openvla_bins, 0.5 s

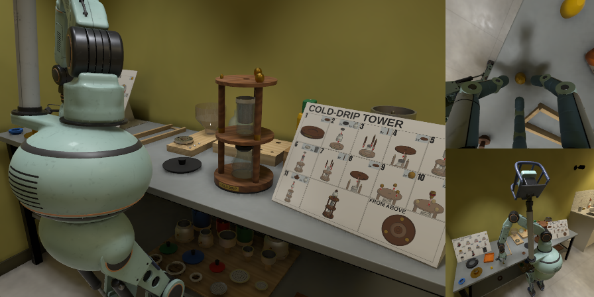R -572 -34 1340, 0 94 33, 54 -28 79, 43, tips 0 -30 146, 26 15 147, -26 14 146. Base. Camera 473, 0 -94 -34

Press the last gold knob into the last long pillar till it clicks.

128 136 132 128 128 128 71 128 129 127 126 127 128 130 127 127 128 128 128
